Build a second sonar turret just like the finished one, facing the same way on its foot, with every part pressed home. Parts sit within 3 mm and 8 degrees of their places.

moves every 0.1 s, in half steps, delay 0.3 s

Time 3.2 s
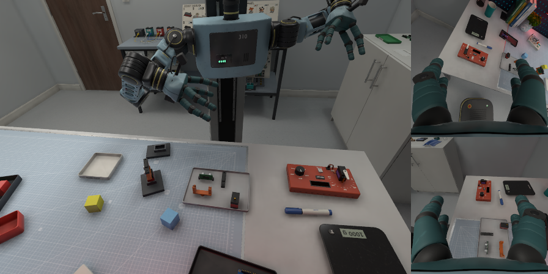C539 R501573388590544493491501400112t519434631i519566631m481566631r481434631e426593448 L607557430485566426406468491112t519566631i519434631m481434631r481566631e646553531

L500512502
hold
hold
hold
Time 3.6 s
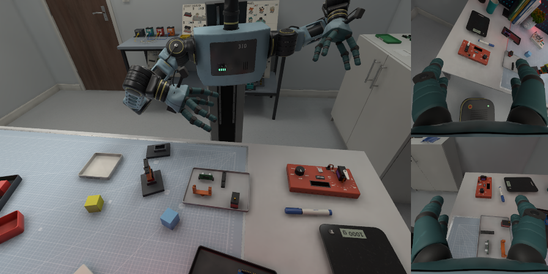C539 R501581388590544493491501400112t519434631i519566631m481566631r481434631e426602448 L607565430485566427406468491112t519566631i519434631m481434631r481566631e646562531

R502510492t500511500i500490500m500490500r500510500
R508522481500502502500t500512500i500488500m500488500r500512500
R516536464500504502500t500511500i500489500m500489500r500511500
R522550452499506504500t500510499i500490499m500490499r500510499
R530564437499508504500t500511500i500489500m500489500r500511500
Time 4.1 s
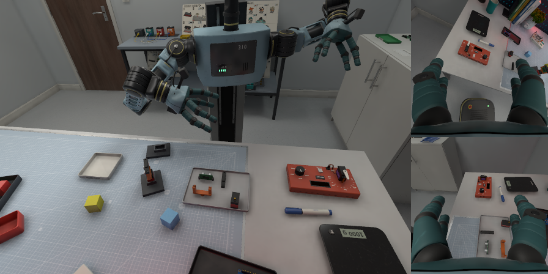C539 R501582387590544493491501400106t519440632i519562632m481562632r481438632e426602448 L607565430485566427406468491112t519566631i519434631m481434631r481566631e647563531

R534576427499510506500t500511500i500489500m500489500r500511500
R537584422501510506500t500512500i500488500m500488500r500512500
R538588418501510506500t500510500i500489500m500489500r500511500
R538592418499510506500t500505500i500496500m500496500r500504500
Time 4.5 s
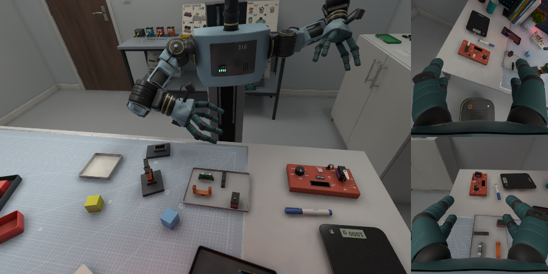C539 R505590379589545490489501401079t519453631i519548631m481548631r481452631e430603445 L607565430485566427406468491112t519566631i519434631m481434631r481566631e647563531

R535596421499512506500t500503500i500496500m500496500r500504500
R532598427498512508500t500502500i500497500m500497500r500503500
R528600434498512508500t500508499i500488499m500488499r500512499
R523594450498512508500t500503499i500495499m500495499r500505499
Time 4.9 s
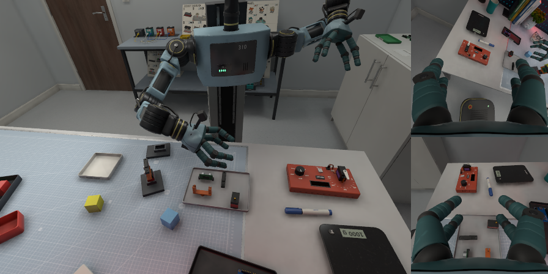C539 R512605365587548487484501401059t519464631i519538631m481539631r481461631e438605441 L607565430485566427406468491112t519566631i519434631m481434631r481566631e647563531

R518586463499512506500t500499500i500500499m500500499r500500499
R511570478499510506500i500504500m500504500r500496500
R504552489499508504500
R501532496
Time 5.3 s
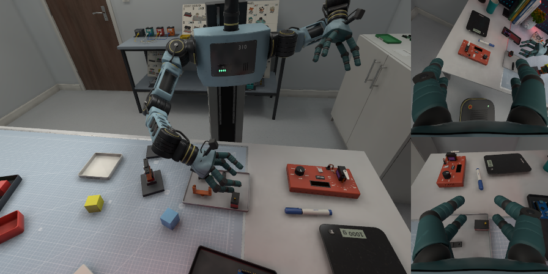C539 R516621355584551482479501402046t519469630i519531631m481531631r481469631e447605437 L607565430485566427406468491112t519566631i519434631m481434631r481566631e647563531

hold
hold
hold
hold
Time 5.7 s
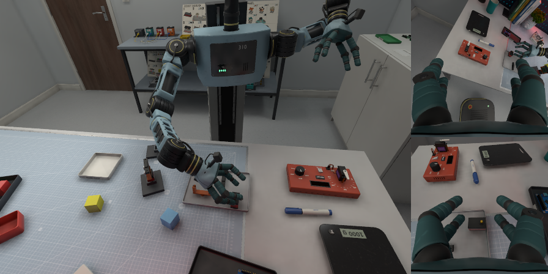C539 R517629352582553479475500403053t519465631i519535631m481535631r481465631e449607437 L607565430485566427406468491112t519566631i519434631m481434631r481566631e647563531

hold
hold
R497498504
hold
R497496504
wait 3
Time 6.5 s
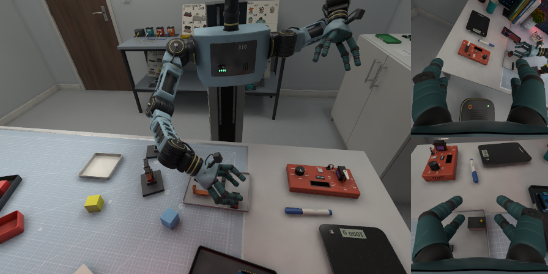C539 R517629352582553478474500403054t519465631i519535631m481535631r481465631e449607437 L607565430485566427406468491112t519566631i519434631m481434631r481566631e647563531

R503510507500498500500
R504522509
R506536509
R503542507
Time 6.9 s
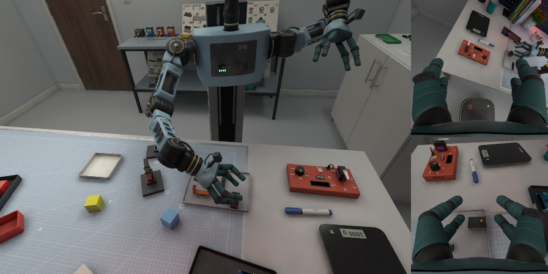C539 R517629352582553478475500403054t519465631i519535631m481535631r481465631e449607437 L607565430485566427406468491112t519566631i519434631m481434631r481566631e647563531

R501540504500498502500
R499532504
R499520504
hold
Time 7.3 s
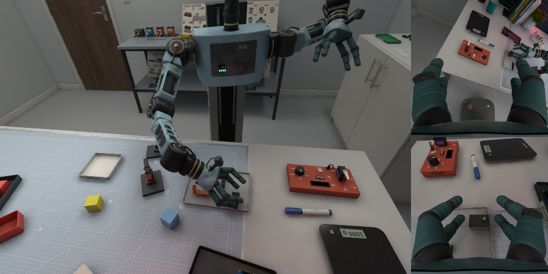C539 R518635353582553479475500403054t519465631i519535631m481535631r481465631e450609438 L607565430485566427406468491112t519566631i519434631m481434631r481566631e647563531

hold
hold
hold
Rm500488500r500512500
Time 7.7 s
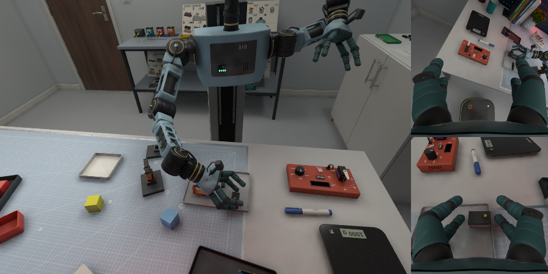C539 R518638354582553480476500403054t519465631i519535631m481535631r481465631e451610438 L607565430485566427406468491112t519566631i519434631m481434631r481566631e647563531

Rm500485499r500515499
Rm500485499r500515499
Rm500486498r500514498
Rm500484496r500516496
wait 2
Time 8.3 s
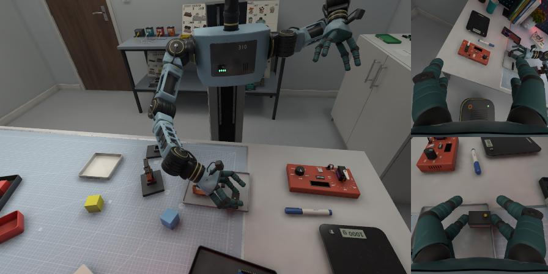C539 R518638354582553480476500403054t519465631i519535631m481526631r481474631e451610438 L607565430485566427406468491112t519566631i519434631m481434631r481566631e647563531

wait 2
R500484502
R498468502
R498442500
R498422500e494482491
R500402502
R500392502
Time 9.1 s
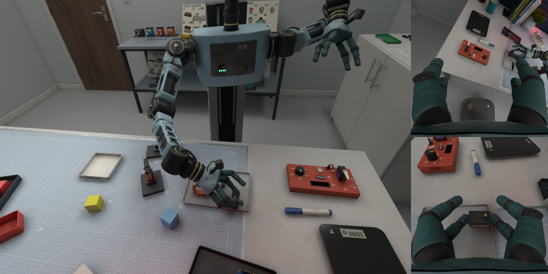C539 R518637354582554480476500403054t519465631i519535631m481526631r481474631e450609438 L607565430485566427406468491112t519566631i519434631m481434631r481566631e647563531

R498394502
R498406502
R498426502500500498500
R500444502
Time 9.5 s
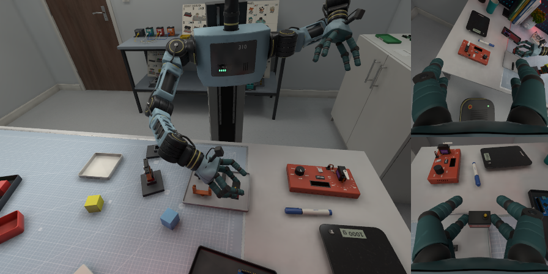C539 R518623354582554479476500403054t519465631i519535631m481526631r481474631e449606436 L607565430485566427406468491112t519566631i519434631m481434631r481566631e647563531

R500468502
R500482502
hold
hold
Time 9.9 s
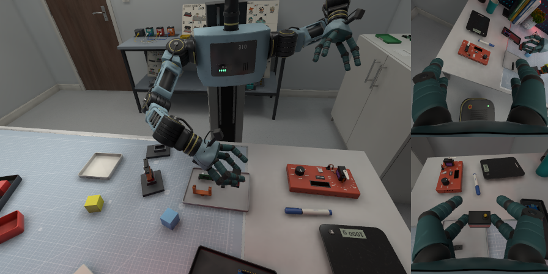C539 R518609353582553479476500403054t519465631i519535631m481526631r481475631e447601434 L607565430485566427406468491112t519566631i519434631m481434631r481566631e647563531

hold
hold
B499501494
B498503482
B496506469
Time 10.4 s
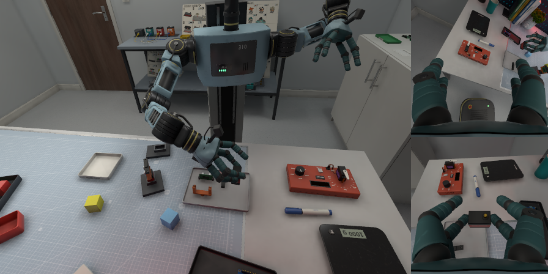C539 R518607353582553480476500403054t519465631i519535631m481526631r481475631e447600434 L607565430485566427406468491112t519566631i519434631m481434631r481566631e647563531

B494508458
B493510447
B493512438
B492513431
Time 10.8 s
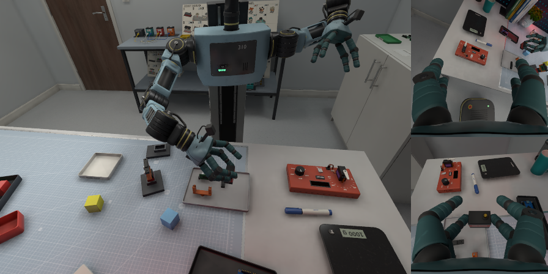C539 R511607355581553476471500404054t519465631i519535631m481526631r481475631e445600438 L604565427481566427405468496112t519566631i519434631m481434631r481566631e649563526

B491514426
B490515423
R499498504 B490515422
B491515424
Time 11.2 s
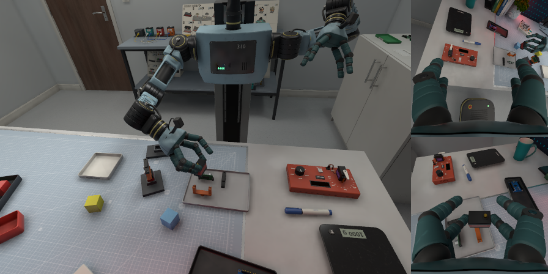C539 R488607363576553462455500411054t519465631i519535631m481526631r481475631e437600457 L592565417468566432406468512112t519566631i519434631m481434631r481566631e654563507

B492514428
B492513434
B493511442
B494509452
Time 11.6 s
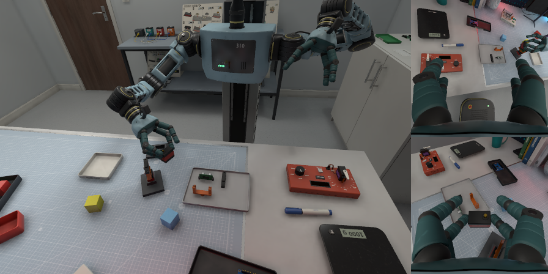C539 R461607380565553445435500424054t519465631i519535631m481526631r481475631e433600483 L575565409454566441411468534112t519566631i519434631m481434631r481566631e655563482

B495507463
B497505475
B498502487
hold
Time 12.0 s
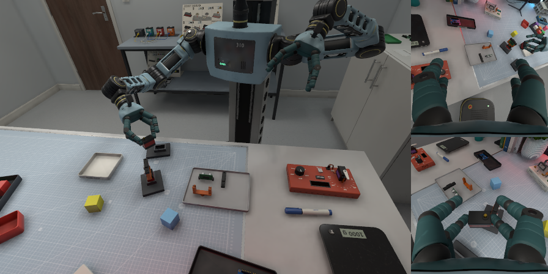C539 R444607397554553435423500436054t519465631i519535631m481526631r481475631e434600503 L560565405444566450419468549112t519566631i519434631m481434631r481566631e652563463

hold
hold
hold
R503510513500506500500
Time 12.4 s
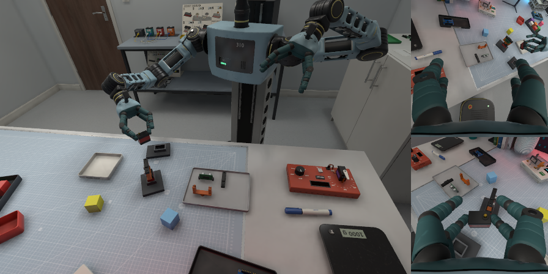C539 R439608402551553432420500440054t519465631i519535631m481526631r481475631e435600509 L556565405442566453421468553112t519566631i519434631m481434631r481566631e651563458

R508524528500516500500
R514540550500526500500
R519550565500536500500
R523558576500542500500
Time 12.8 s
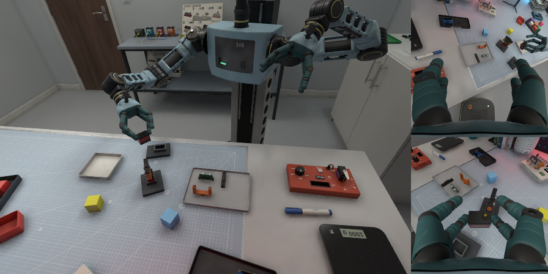C539 R439608402550553432420500441054t519465631i519535631m481526631r481475631e435601509 L556565405442566453421468552112t519566631i519434631m481434631r481566631e651563458

R526562579500546500500
R526564571498546498500e514542609
R523566558498544498500e524540589
R516560540498536498500
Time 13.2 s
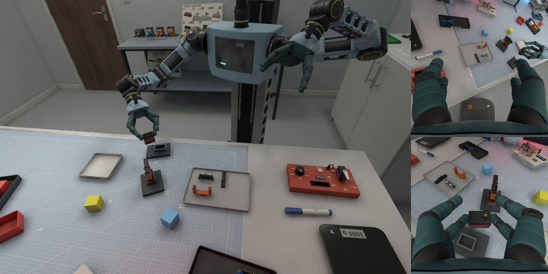C539 R441616411536554424410500457054t519465631i519535631m481526631r481475631e433609525 L556565405442566453421468553112t519566631i519434631m481434631r481566631e651563458

R510548522500528500500
R504530511500518500500
hold
R502504502
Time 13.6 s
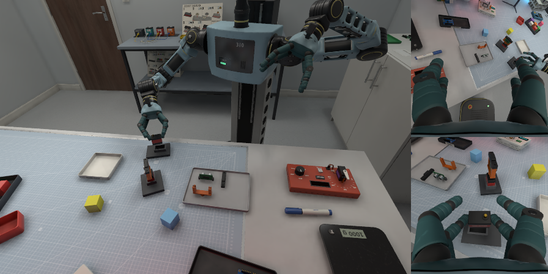C539 R444626420516553417402500481054t519465631i519535631m481526631r481475631e436616541 L556565405442566453421468553112t519566631i519434631m481434631r481566631e651563458

hold
R502500502
hold
hold
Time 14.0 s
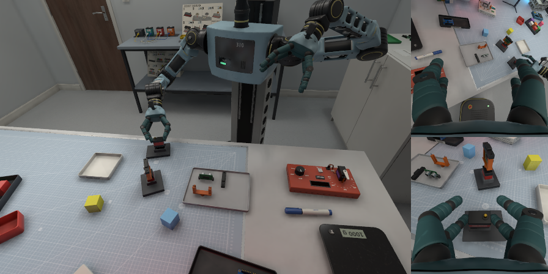C539 R444630422510553416401500489054t519465631i519535631m481526631r481475631e439618543 L556565405442566453421468552112t519566631i519434631m481434631r481566631e651563458

R501496504493500503500
R503492507489500506500
R502494509
R501500506493498505500
R499504504
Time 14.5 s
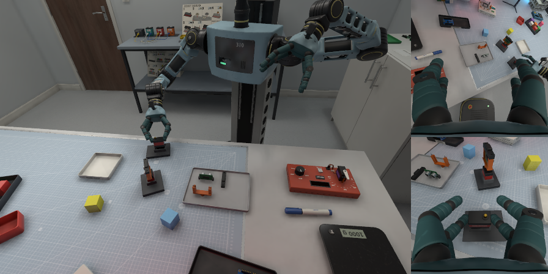C539 R445630422509552415401499489054t519465631i519535631m481526631r481475631e439618543 L556565405442566453421468552112t519566631i519434631m481434631r481566631e651563458

R500508502
R500508502500500500500
R502510502
R502514502
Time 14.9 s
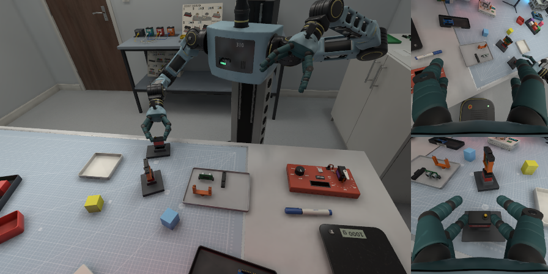C539 R445630422509549413401496488054t519465631i519535631m481526631r481475631e439618545 L556565405442566453421468552112t519566631i519434631m481434631r481566631e651563458

R502516500
R500512500
R500508502
hold
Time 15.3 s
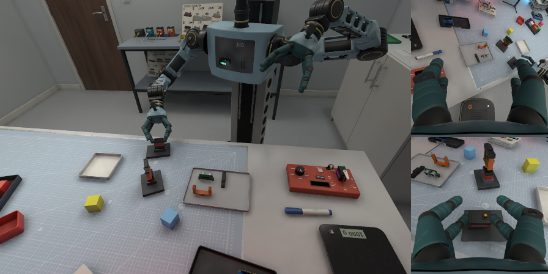C539 R445632422509549413401497488054t519465631i519535631m481526631r481475631e439619546 L556565405442566453421468552112t519566631i519434631m481434631r481566631e651563458

hold
Rt500501500i500499500m500511500r500487500
Rm500514500r500486500
Rm500515500r500485500
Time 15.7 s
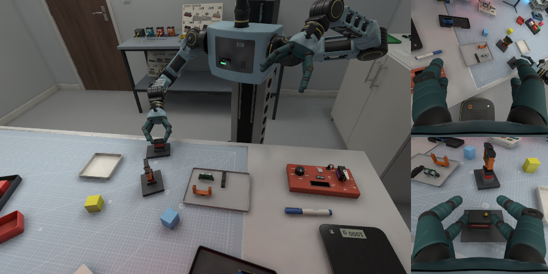C539 R445633422509548413401497488054t519465631i519535631m481526631r481475631e440619545 L556565405442566453421468552112t519566631i519434631m481434631r481566631e651563458

Rm500509499
Rm500499500r500500499
Rm500496500r500504500
Rm500495500
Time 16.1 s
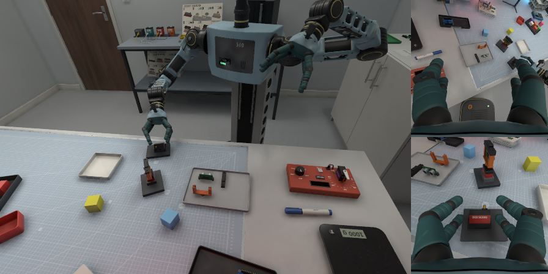C539 R445634422509549413401497488053t519466631i519535631m481538631r481462631e440619546 L556565405442566453421468552112t519566631i519434631m481434631r481566631e651563458

hold
Rr500502500
hold
hold
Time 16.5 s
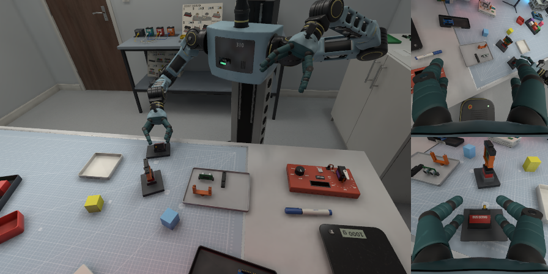C539 R445634422509549413401497488052t519466631i519535631m481535631r481465631e440619546 L556565405442566453421468552112t519566631i519434631m481434631r481566631e651563458

R502488502
R500476502
R492468500
R482470498
R467480493
R455496491
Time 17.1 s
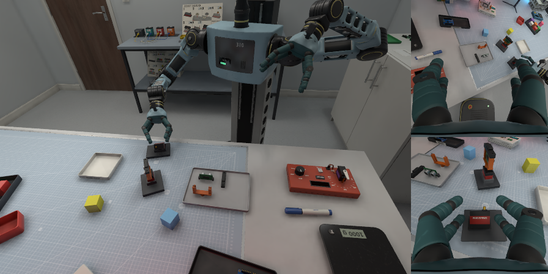C539 R445631422509549413401497488052t519466631i519535631m481535631r481466631e440619546 L556565405442566453421468552112t519566631i519434631m481434631r481566631e651563458

R463516492
R478532497
R492538500
R498534502
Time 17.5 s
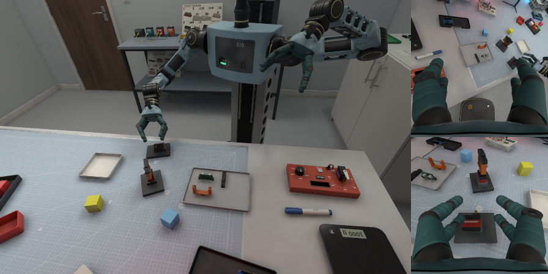C539 R439629421509549413401497488052t519466631i519535631m481535631r481466631e437617544 L556565405442566453421468552112t519566631i519434631m481434631r481566631e651563458

R500532502
R498528500r500500502
R496516497
R497506495r500500503
